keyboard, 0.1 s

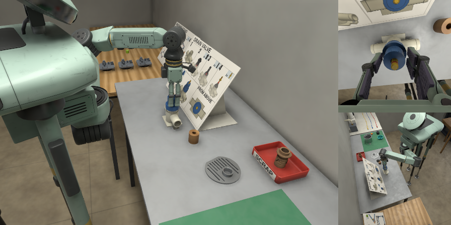R 24 495 829, 0 100 0, 16 0 -99, 53. Base. Camera 611, 1 56 83, 100 -2 0

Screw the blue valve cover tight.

> q12
